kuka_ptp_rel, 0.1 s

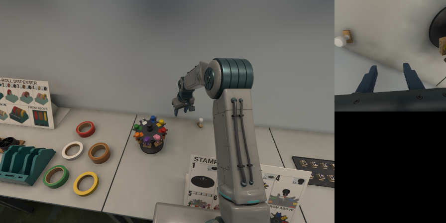R joints -9 46 7 87 -4 37 -15, 655 160 152, 14 9 -99, -53 85 0, 50. Torso joints 581. Base. Camera 4 159 814, 70 8 -71, 12 -99 0

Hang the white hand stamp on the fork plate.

PTP_REL {A1 1.14, A2 0.28, A3 -1.25, A4 1.12, A5 1.10, A6 -3.09, A7 2.25}
